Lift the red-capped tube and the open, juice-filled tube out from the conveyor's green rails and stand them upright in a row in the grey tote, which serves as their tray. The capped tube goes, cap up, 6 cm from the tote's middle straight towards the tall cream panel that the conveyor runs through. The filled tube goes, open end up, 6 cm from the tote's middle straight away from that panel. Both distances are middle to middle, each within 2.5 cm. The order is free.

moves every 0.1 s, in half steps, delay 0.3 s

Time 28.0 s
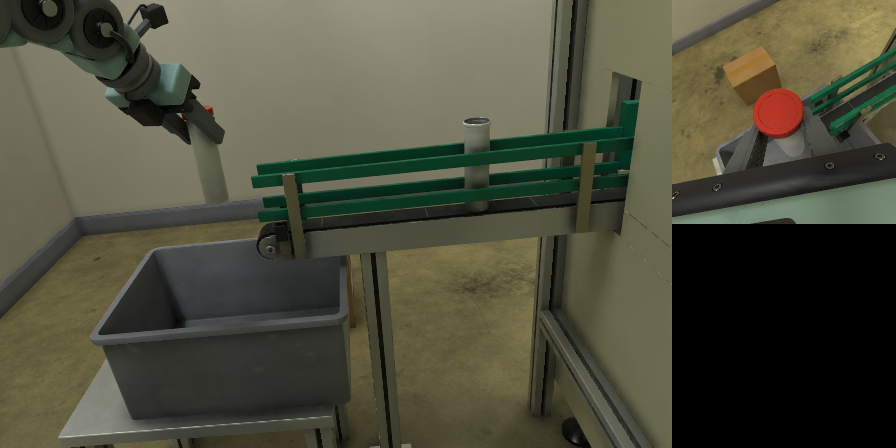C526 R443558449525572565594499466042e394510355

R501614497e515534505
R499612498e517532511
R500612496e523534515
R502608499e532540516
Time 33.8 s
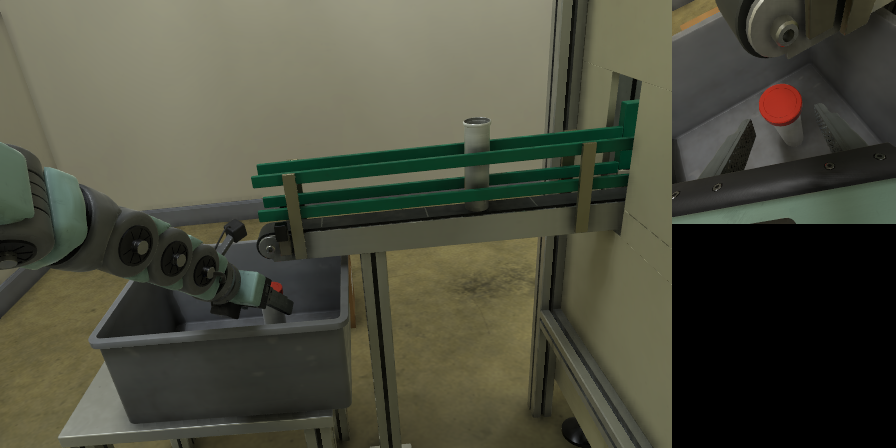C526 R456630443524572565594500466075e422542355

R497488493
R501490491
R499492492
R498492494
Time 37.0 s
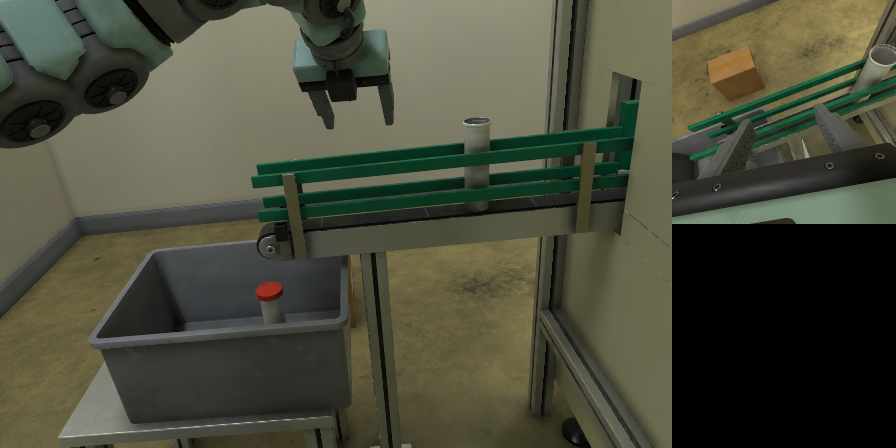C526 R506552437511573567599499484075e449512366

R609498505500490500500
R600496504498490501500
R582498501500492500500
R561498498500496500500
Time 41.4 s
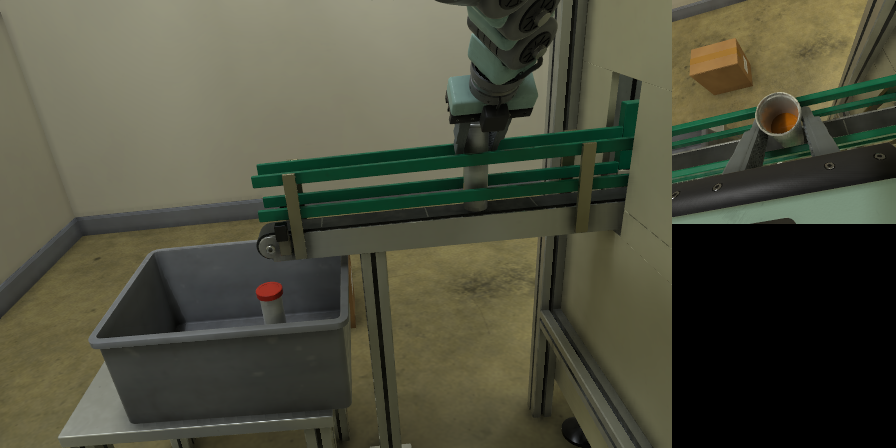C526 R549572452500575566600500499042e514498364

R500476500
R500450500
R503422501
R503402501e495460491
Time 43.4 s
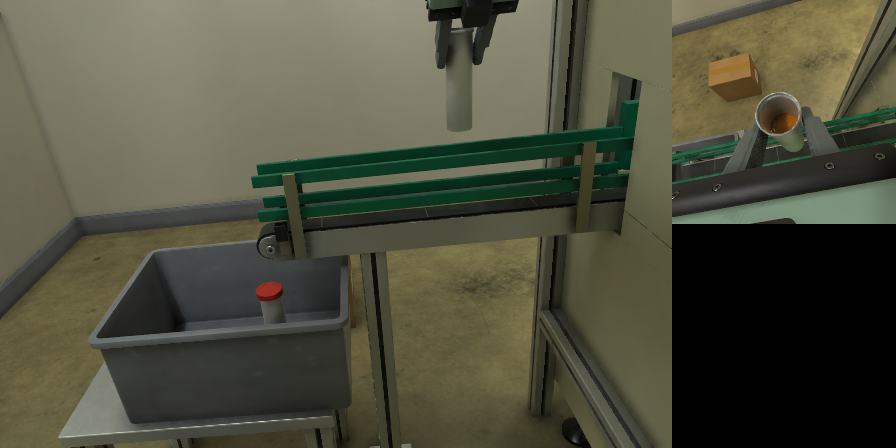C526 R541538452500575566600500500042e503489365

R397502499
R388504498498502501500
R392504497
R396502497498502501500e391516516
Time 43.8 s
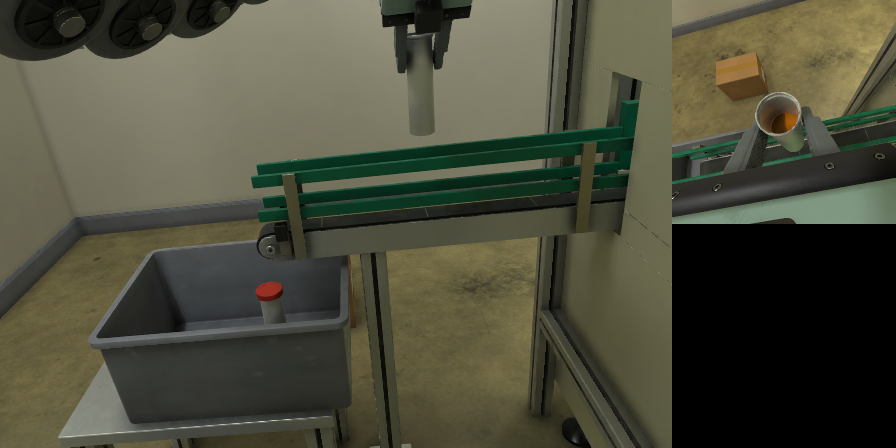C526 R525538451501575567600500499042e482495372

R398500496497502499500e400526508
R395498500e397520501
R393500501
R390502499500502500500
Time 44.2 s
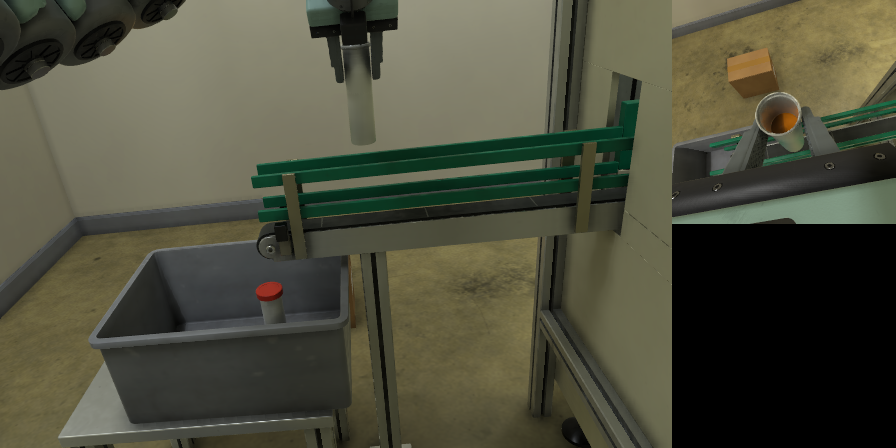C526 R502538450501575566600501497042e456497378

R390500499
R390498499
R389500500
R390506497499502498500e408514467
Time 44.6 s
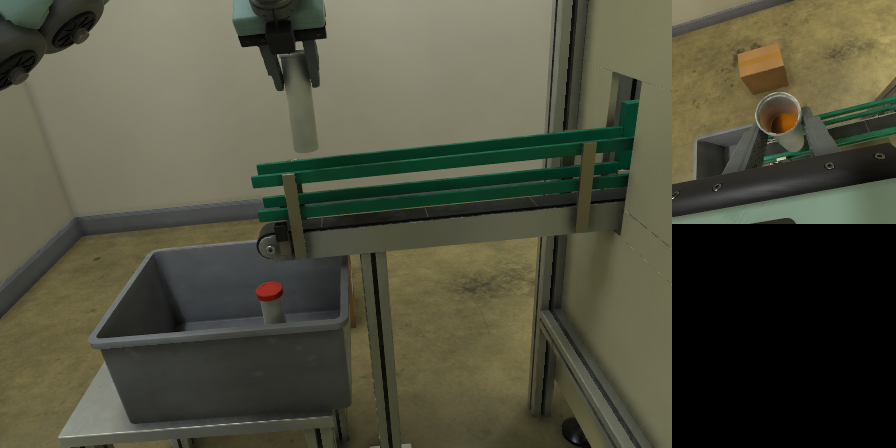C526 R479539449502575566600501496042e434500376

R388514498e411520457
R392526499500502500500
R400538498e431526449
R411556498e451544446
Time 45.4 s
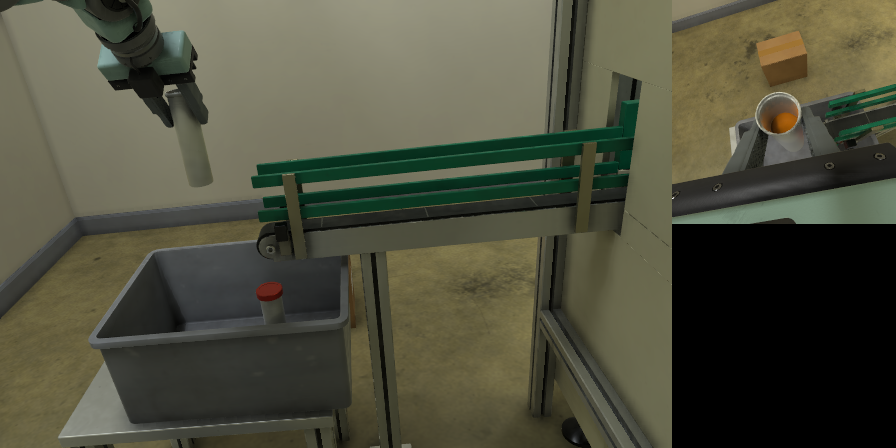C526 R435552447504576565600500495042e397509357

R485606499e507550478
R495608498500500500500e511550485
R501606497e514544492
R500606500e521550494
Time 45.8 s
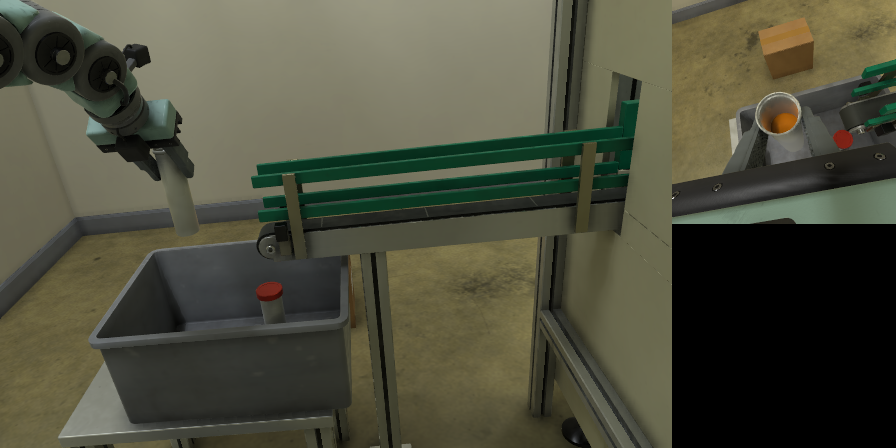C526 R428571447504575566600500495042e395516352

R499608498
R500610496
R503608497
R501608497501500502500
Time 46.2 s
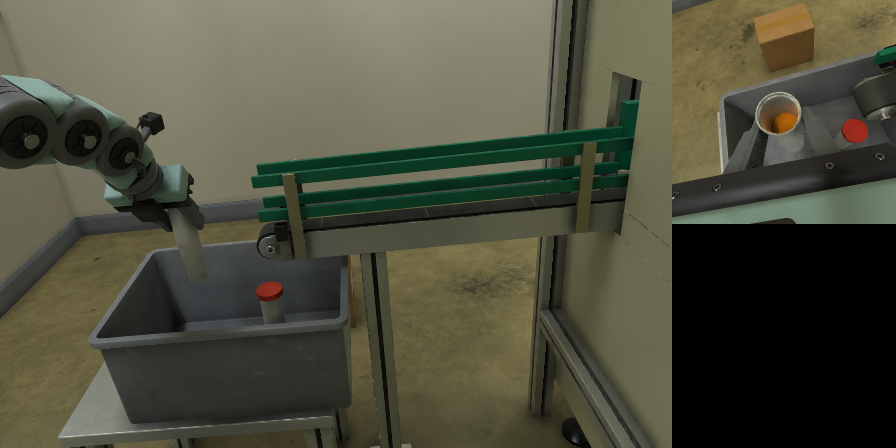C526 R427594447504576565600499494042e398526350

R503606497
R505596496
R506580498
R506560498
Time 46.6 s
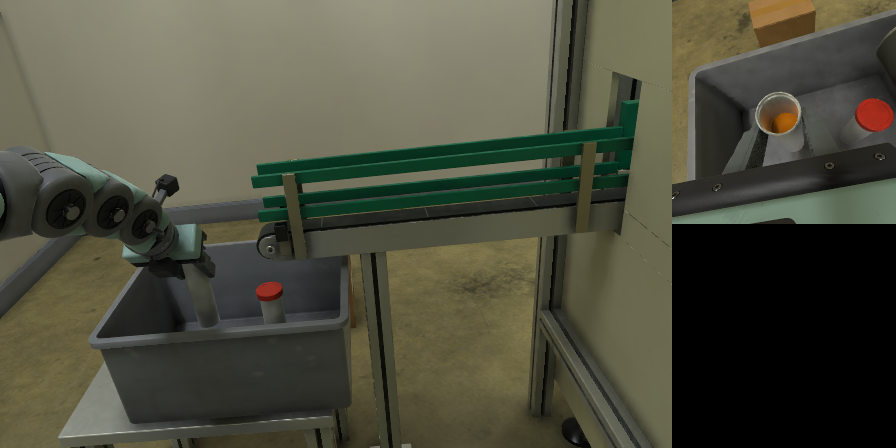C526 R427617447504575566600500494042e405538350

R503540497
R504528500
R503522503
R501514502
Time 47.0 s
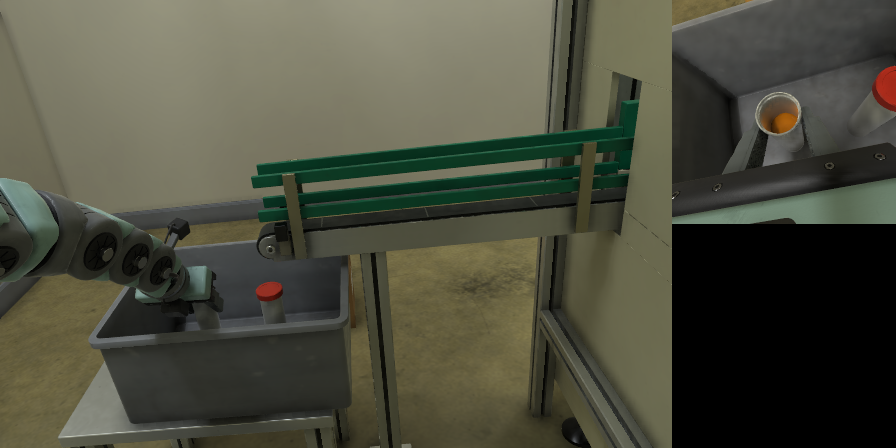C526 R427633446504575566600500494042e414545353

hold
hold
R497504499498500501520
hold
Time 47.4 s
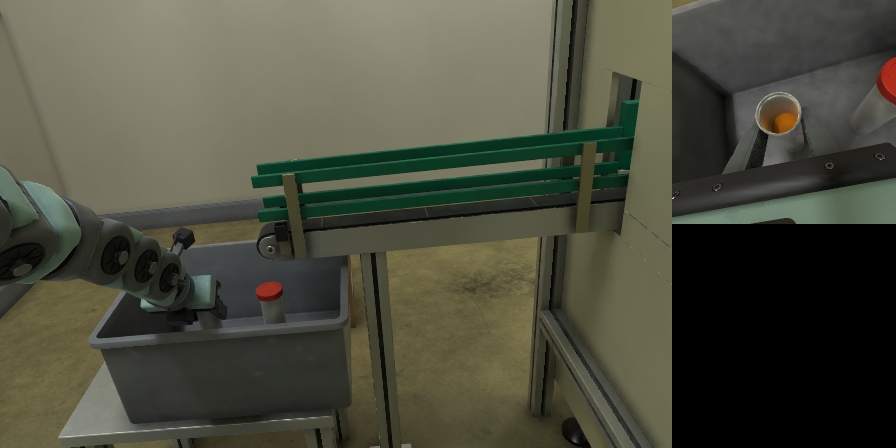C526 R428636447504575566600500494042e419546355

hold
hold
R499504498
hold
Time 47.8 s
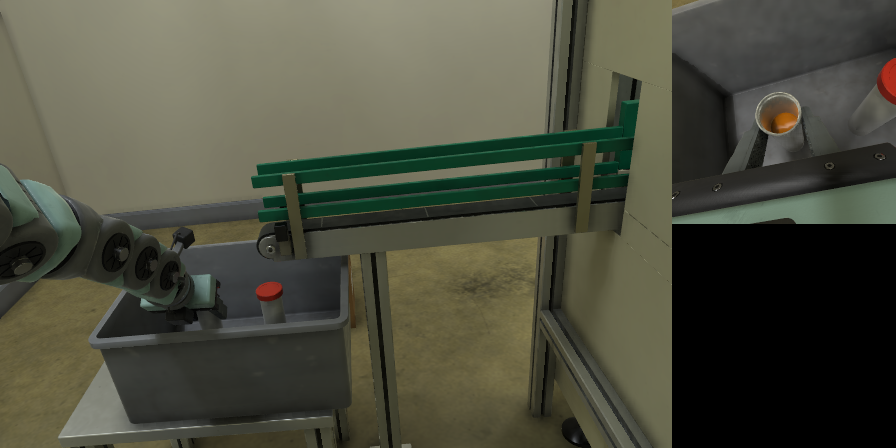C526 R428636447504575565600500494042e419546355

hold
hold
R500496500500500500512
R500478496
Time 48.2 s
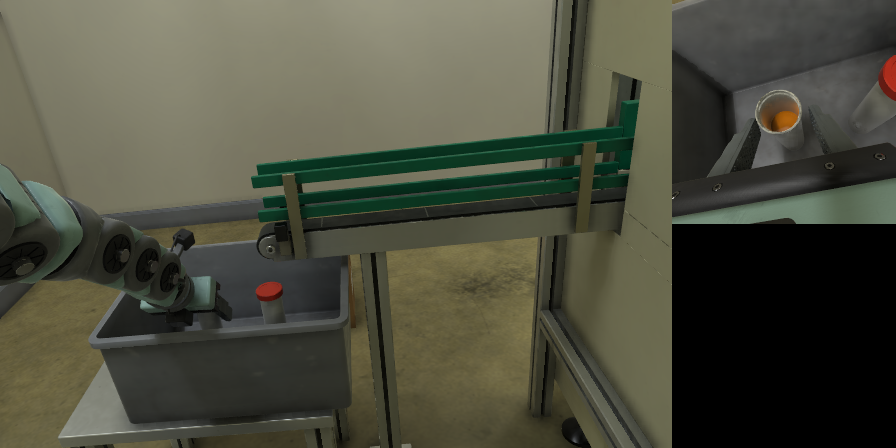C526 R427637447504576565600500494062e419546355

R498458490500500500515e452482480
R495436481500500500500e430468475
R498418479502500499522e427456477
R500406477e431448477
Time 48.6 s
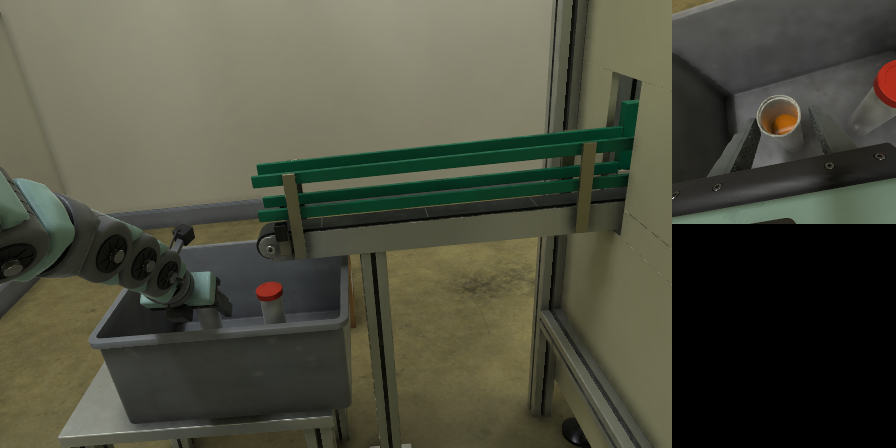C526 R427634446503576565600501495062e417545355

R501400476499502498519e439440481
R501400476e447434486
R501406476497502499513e460444481
R501424480e476466477
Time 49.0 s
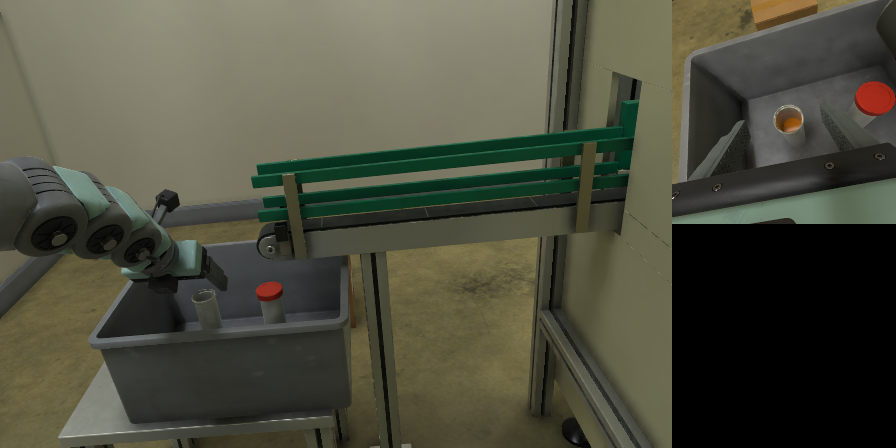C526 R427615442502575566600501495093e403537349

R501444487e488482479
R500468494e494490490
hold
hold
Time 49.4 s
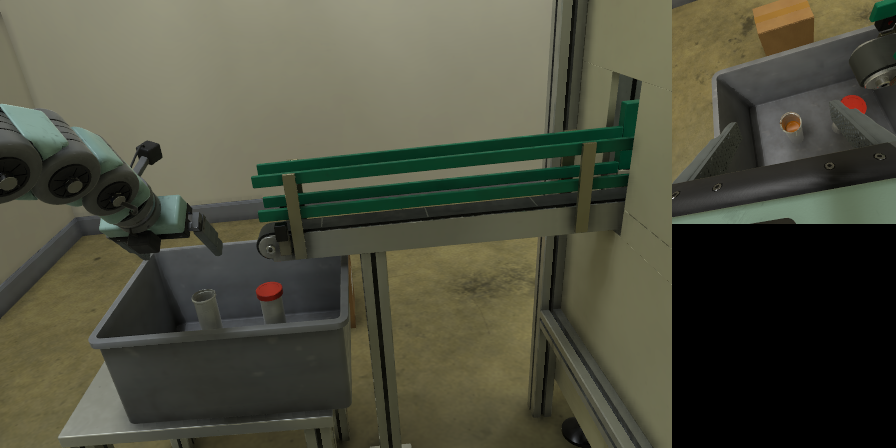C526 R427597437503575566600501494110e395527345

hold
hold
hold
hold
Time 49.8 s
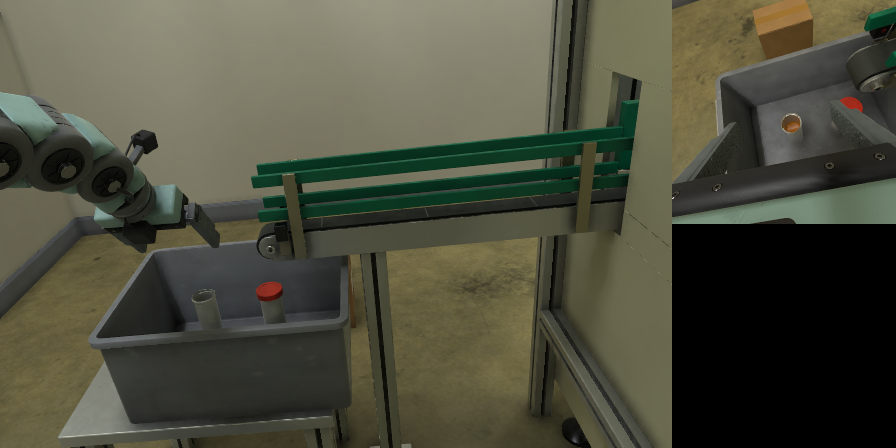C526 R427594437503576565600500494110e394525343

hold
hold
hold
hold
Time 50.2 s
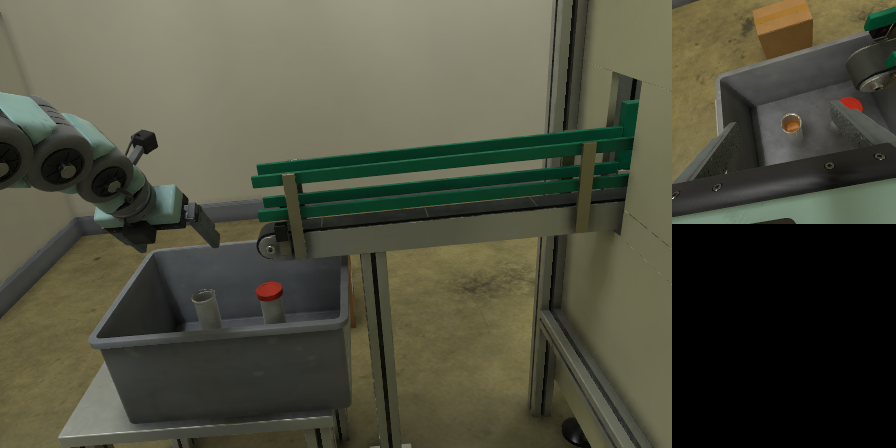C526 R427594437504576565600500494110e394525343

hold
hold
hold
hold
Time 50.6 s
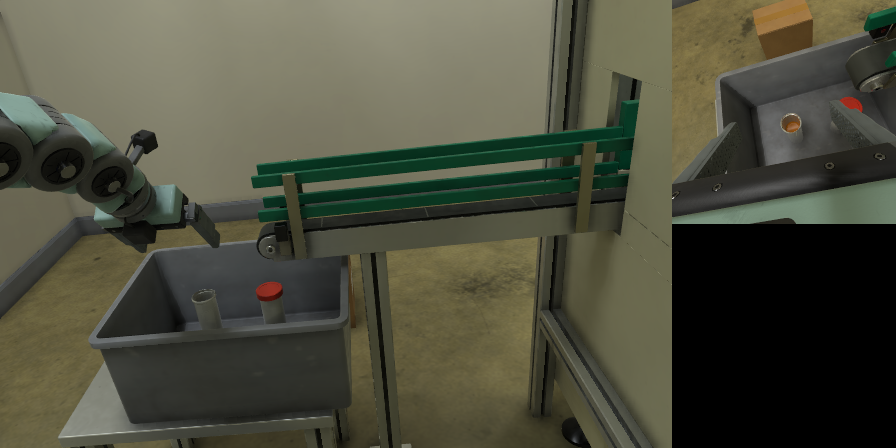C526 R427594437504576565600500494110e394525343

hold
hold
hold
hold
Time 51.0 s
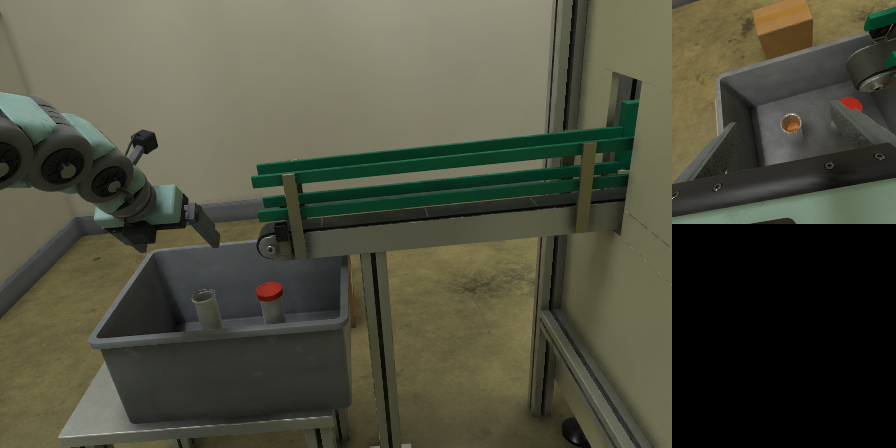C526 R427594437504576565600500494110e394525343

done
